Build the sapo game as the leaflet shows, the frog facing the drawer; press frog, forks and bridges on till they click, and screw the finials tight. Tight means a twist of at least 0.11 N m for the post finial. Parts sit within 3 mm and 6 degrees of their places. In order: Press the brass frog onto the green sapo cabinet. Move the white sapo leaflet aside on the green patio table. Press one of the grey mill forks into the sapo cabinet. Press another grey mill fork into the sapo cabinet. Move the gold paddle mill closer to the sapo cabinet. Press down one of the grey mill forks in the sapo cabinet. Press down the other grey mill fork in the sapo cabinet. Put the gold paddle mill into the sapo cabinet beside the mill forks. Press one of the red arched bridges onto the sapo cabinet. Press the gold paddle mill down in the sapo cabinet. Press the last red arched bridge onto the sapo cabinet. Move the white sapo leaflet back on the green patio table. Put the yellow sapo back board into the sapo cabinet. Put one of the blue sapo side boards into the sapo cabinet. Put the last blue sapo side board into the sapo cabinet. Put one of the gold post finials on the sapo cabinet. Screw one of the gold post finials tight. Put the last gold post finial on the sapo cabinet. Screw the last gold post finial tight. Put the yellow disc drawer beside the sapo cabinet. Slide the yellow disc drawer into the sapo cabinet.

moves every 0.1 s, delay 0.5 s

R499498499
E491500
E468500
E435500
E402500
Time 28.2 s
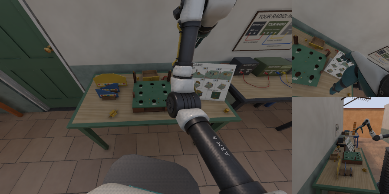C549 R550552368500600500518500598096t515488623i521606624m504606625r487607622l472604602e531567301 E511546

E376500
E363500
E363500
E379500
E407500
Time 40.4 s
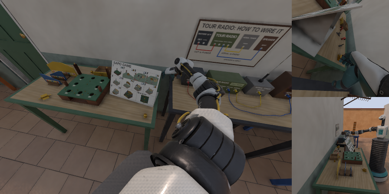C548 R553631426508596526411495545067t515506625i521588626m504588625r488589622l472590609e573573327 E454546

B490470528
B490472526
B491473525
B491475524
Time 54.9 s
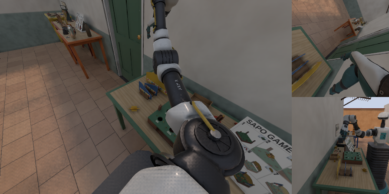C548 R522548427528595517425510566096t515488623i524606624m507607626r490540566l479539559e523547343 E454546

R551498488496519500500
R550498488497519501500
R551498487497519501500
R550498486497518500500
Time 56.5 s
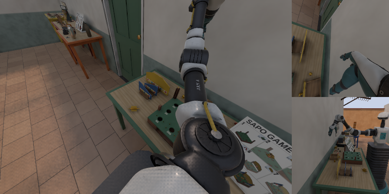C548 R581548413524596483490520598096t515488623i524606624m507607626r490540566l479539559e548544341 E454546

R463505515505506494500
R459506518505507494500
R458506518505507493500
R461505516505506493500
R465503514505506494500
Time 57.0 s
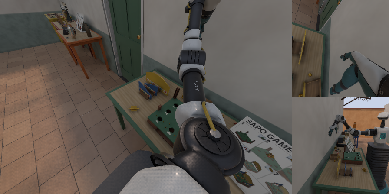C548 R575549416527595484494518598096t515488623i524606624m507607626r490540566l479539559e544548342 E454546

R471503511504505495500
R476502508503504496500
R487501504
R495499500
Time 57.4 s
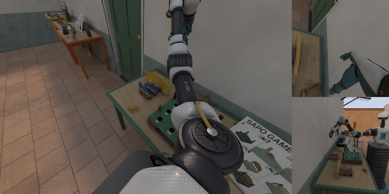C548 R561551423533594487504512599096t515488623i524606624m507607626r490540566l479539559e534550343 E454546

hold
hold
B498501499
B491503494
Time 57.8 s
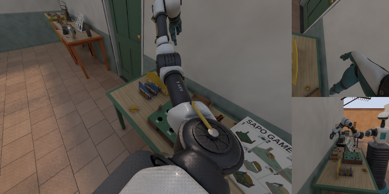C548 R548553429540591490512506599096t515488623i524606624m507607626r490540566l479539559e522549343 E454546

B482505487
B472508480
B462512474
B454515468
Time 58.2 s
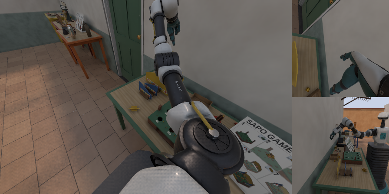C548 R548553429540591490512506599096t515488623i524606624m507607626r490540566l479539559e522549343 E454546

B448517463
B442519459
B438521457
B435522454
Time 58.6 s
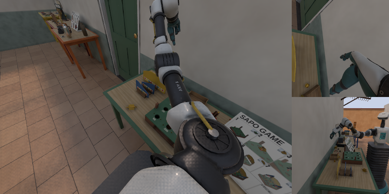C548 R549554428540591490512506599096t515488623i524606624m507607626r490540566l479539559e526550339 E454546

B434522453
B434523453
B436522455
B440520458
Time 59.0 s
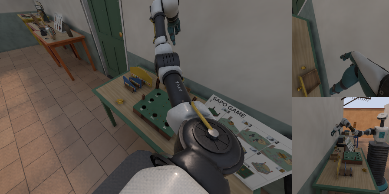C548 R548553429540591490512506599096t515488623i524606624m507607626r490540566l479539559e526549339 E454546

R497500500500500499500 B443519460
B450517465
B457514470
R498499500 B466511475
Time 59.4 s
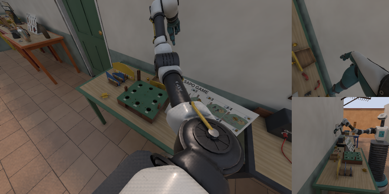C548 R548553429539591490512506599096t515488623i524606624m507607626r490540566l479539559e525549340 E454546

B475508482
B484505489
hold
hold
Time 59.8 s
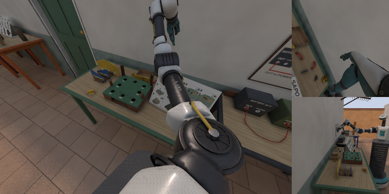C548 R547553429540591490512505599096t515488623i524606624m507607626r490540566l479539559e523549342 E454546

hold
hold
hold
hold
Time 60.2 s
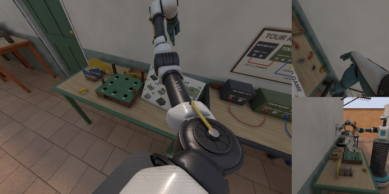C548 R547553430540591490512505599096t515488623i524606624m507607626r490540566l479539559e521549345 E454546

hold
hold
hold
hold
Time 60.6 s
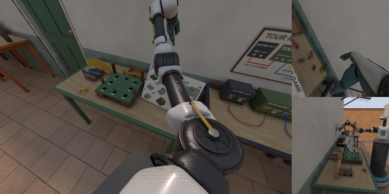C548 R548554429540591490512506599096t515488623i524606624m507607626r490540566l479539559e522549343 E454546

R499499498500499500500t500502501i500499501m500498500
R495502498501495500500t500517502i500488501m500488500
R490507499502490500500i500487501
R486513501503486500500i500487500m500489500
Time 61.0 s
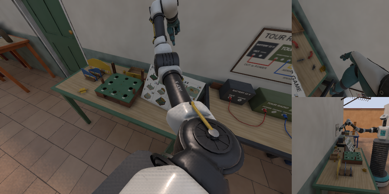C548 R548553429540591490512505599096t515488623i524606624m507607626r490540566l479539559e522549343 E454546

R483516502504483500500t500499500i500499500m500499500
R481516503504481500500t500514500i499492501m500491500r500500498l500500499
R480516503504481500500t500502500i500497500m500495500r500500499l500500501
R480517503504481500500t500500499r500500501l500500501
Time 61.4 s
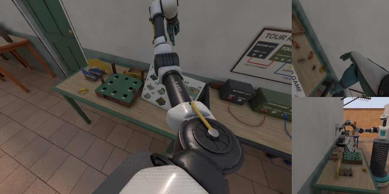C548 R546555430541591493508505600086t515497625i524598626m507599626r490540566l479539559e523553343 E454546

R480518503504481500500t500505499i500497499m500494499r500501500l500500499
R480517504504481501500t500498500i500501500m500499500r500500501l501500500
R480517504504481501500t500498500m500501500
R480517504504480501500l500500501
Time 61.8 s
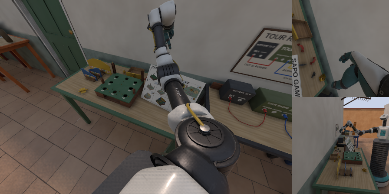C548 R539562432541591507483500599065t515509625i523588626m507590626r490540565l479539559e529566342 E454546

R481517503504481500500
R481517503504481500500
R481517504504481500500
R481518504504481501500
